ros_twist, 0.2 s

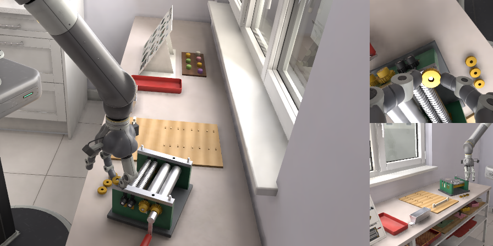R 507 59 150, 0 0 -100, -94 33 0, 24, tips 0 -25 176, 30 94 176, 0 22 178, -30 95 176. Base. Camera 961 -597 858, -32 78 -54, 89 44 10

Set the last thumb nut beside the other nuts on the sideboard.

twist: {linear: {x: 0.000, y: 0.000, z: 0.000}, angular: {x: 0.00, y: -0.01, z: 0.99}}
gripper: {position: 0.009}
thumb: {thumb_x: 0.000, thumb_y: 0.000, thumb_z: 0.000}
index: {index_x: 0.000, index_y: 0.000, index_z: 0.000}
middle: {middle_x: 0.000, middle_y: 0.000, middle_z: 0.000}
ring: {ring_x: 0.000, ring_y: 0.000, ring_z: 0.000}
cmd_vel: {linear: {x: 0.000, y: 0.000}, angular: {z: 0.00}}
